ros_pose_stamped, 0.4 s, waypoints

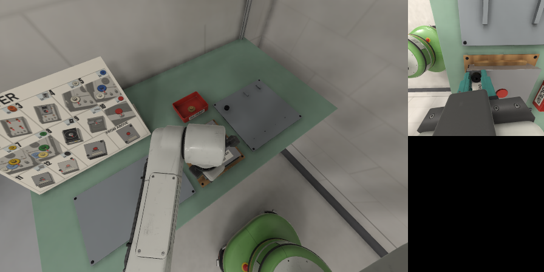R 580 95 59, 0 0 -100, 99 16 0, 25. Base. Head -34 64. Camera 493 160 542, 36 -25 -90, -57 -82 0
pose: {position: {x: 0.5804, y: 0.0951, z: 0.0587}, orientation: {x: 0.647, y: 0.762, z: 0.001, w: 0.001}}
gripper: {position: 0.0249}
base: {forward: 0.0000, left: 0.0000, turn_left: 0.000}
head: {pan: -0.602, tilt: 1.119}

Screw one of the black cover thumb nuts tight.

pose: {position: {x: 0.5806, y: 0.0952, z: 0.0590}, orientation: {x: 0.647, y: 0.762, z: 0.001, w: 0.001}}
gripper: {position: 0.0172}
